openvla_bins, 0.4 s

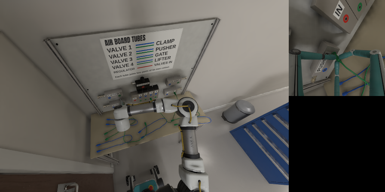R -179 85 876, -19 -24 95, 14 95 27, 11, tips 0 -9 167, 11 7 167, -11 7 166. Base. Head -16 53. Camera 867, 0 -59 -80

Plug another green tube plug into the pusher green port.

128 127 128 131 127 129 0 128 130 126 129 127 128 127 127 128 128 128 128 128 128
